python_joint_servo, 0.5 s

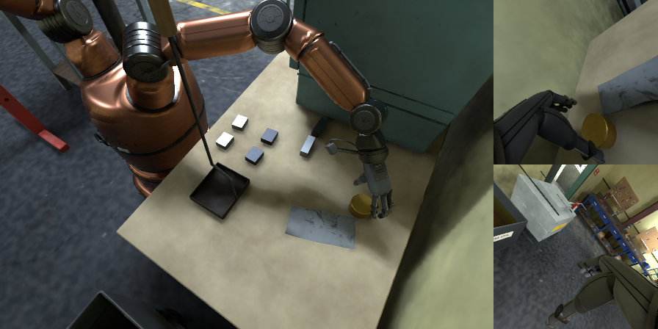R joints -26 41 1 79 -50 44 52, 594 20 298, 0 0 -100, 100 0 0, 81, tips 13 -10 103, 18 89 104, 3 90 105, -11 90 102. L joints -47 -63 -109 64 -34 32 -43, -10 802 72, 4 5 -100, -64 -77 -6, 81, tips 12 11 103, 18 -86 105, 3 -90 105, -10 -90 102. Torso joints 18. Camera 381 750 717, -42 -35 -84, -55 83 -7
right.servo_j([-0.455, 0.707, 0.020, 1.378, -0.871, 0.760, 0.913])
right.gripper.move(0.081)
right.move_thumb(0.013, -0.010, 0.103)
right.move_index(0.018, 0.089, 0.104)
right.move_middle(0.003, 0.090, 0.105)
right.move_ring(-0.011, 0.090, 0.102)
left.servo_j([-0.821, -1.094, -1.909, 1.119, -0.597, 0.562, -0.750])
left.gripper.move(0.081)
left.move_thumb(0.012, 0.011, 0.103)
left.move_index(0.018, -0.086, 0.105)
left.move_middle(0.003, -0.090, 0.105)
left.move_ring(-0.010, -0.090, 0.102)
torso.move(0.018)

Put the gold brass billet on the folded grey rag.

left.servo_j([-0.864, -1.187, -1.931, 1.065, -0.625, 0.528, -0.794])
left.gripper.move(0.075)
left.move_thumb(0.013, 0.004, 0.105)
left.move_index(0.018, -0.085, 0.105)
left.move_middle(0.003, -0.085, 0.105)
left.move_ring(-0.010, -0.086, 0.102)
